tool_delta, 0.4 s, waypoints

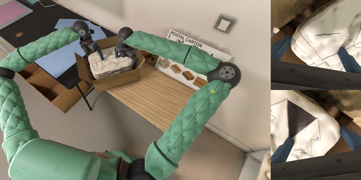R -86 717 633, -12 99 7, 88 14 -45, 110. L -289 717 668, 12 99 -7, 89 -14 -44, 110. Camera 1703, -2 87 49, 100 2 0

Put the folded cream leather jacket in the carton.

R498506581501500500499 L501495581498500501498
